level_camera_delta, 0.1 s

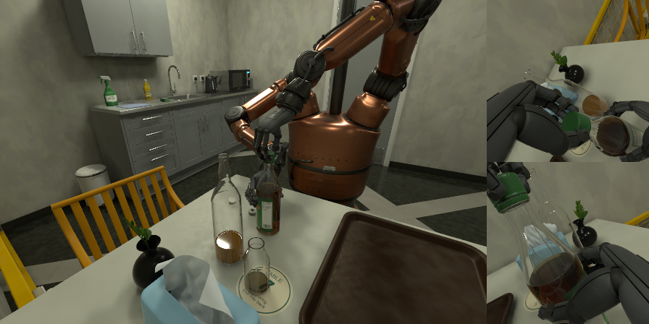R 58 315 507, 27 26 -93, -96 0 -28, 58, tips 13 5 104, 17 74 106, 3 76 105, -10 75 102. L 55 194 509, 0 100 0, 85 0 53, 23, tips 14 -21 104, 19 -55 105, 3 -57 105, -10 -50 102. Camera 426, -1 39 92, 100 3 0

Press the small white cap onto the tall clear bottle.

R500500500500500500486t502533494i499481499m500489499r501495500 L499501500500538500484t501472489i498519493m501510497r500500500
